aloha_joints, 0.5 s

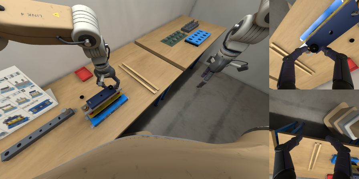R joints 136 58 -130 117 -80 20 8, 330 -400 235, 0 0 -100, -71 71 0, 68, tips 0 -43 146, 0 42 147. L joints 111 1 -112 86 -70 21 80, 396 77 186, 0 0 -100, 9 100 0, 36, tips 0 27 146, 0 -26 146. Torso joints 540. Base. Head -9 56. Camera 89 -13 597, 55 -8 -83, -15 -99 0
[1.929, 0.012, -1.952, 1.502, -1.220, 0.367, 1.398, 0.29, 0.000, 0.027, 0.146, 0.000, -0.026, 0.146, 2.371, 1.014, -2.272, 2.041, -1.389, 0.341, 0.131, 0.54, 0.000, -0.043, 0.146, 0.000, 0.042, 0.147, 0.540, 0.000, 0.000, 0.000, -0.152, 0.983]

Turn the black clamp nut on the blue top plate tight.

[1.903, 0.020, -1.908, 1.493, -1.268, 0.337, 2.477, 0.29, 0.000, 0.026, 0.146, 0.000, -0.026, 0.146, 2.369, 1.014, -2.272, 2.041, -1.388, 0.339, 0.132, 0.53, 0.000, -0.043, 0.146, 0.000, 0.042, 0.147, 0.541, 0.000, 0.000, 0.000, -0.153, 0.983]
